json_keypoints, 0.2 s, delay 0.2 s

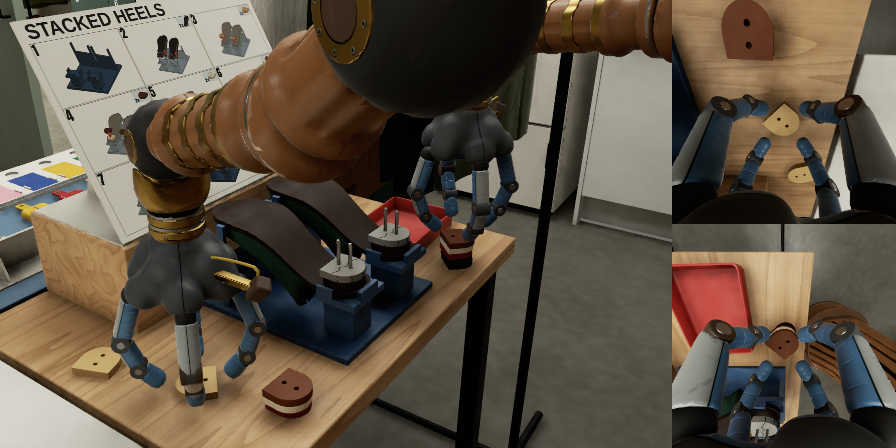R 359 -413 78, 0 0 -100, -64 77 0, 61, tips 0 -41 179, 40 1 179, 0 41 179, -40 1 179. L 524 28 29, 0 1 -100, -66 75 1, 67, tips 0 43 179, 43 0 179, 1 -43 179, -43 0 179. Camera 59 504 529, 45 -78 -44, -87 -49 -1
{"right": {"points": [358.5, -412.2, 198.1, 385.1, -443.8, 78.3, 332.8, -381.2, 77.9], "thumb": [0.0, -40.6, 178.6], "index": [39.8, 0.6, 178.6], "middle": [-0.3, 40.5, 178.9], "ring": [-39.7, 0.9, 178.6]}, "left": {"points": [524.4, 27.4, 149.0, 495.7, 61.0, 29.3, 552.7, -4.4, 28.8], "thumb": [0.0, 43.2, 179.0], "index": [43.0, 0.3, 179.3], "middle": [0.6, -43.1, 178.7], "ring": [-43.0, -0.4, 178.9]}}

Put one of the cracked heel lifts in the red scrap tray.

{"right": {"points": [363.7, -404.0, 260.8, 387.0, -440.3, 140.7, 340.7, -366.9, 140.9], "thumb": [0.0, -43.2, 178.5], "index": [43.3, 0.2, 178.3], "middle": [-0.3, 42.7, 179.3], "ring": [-42.7, 0.1, 178.4]}, "left": {"points": [524.3, 27.7, 139.0, 495.5, 61.3, 19.3, 553.0, -4.5, 18.8], "thumb": [0.0, 43.3, 179.0], "index": [42.8, 0.3, 179.3], "middle": [0.6, -43.8, 178.6], "ring": [-42.3, -0.4, 178.8]}}
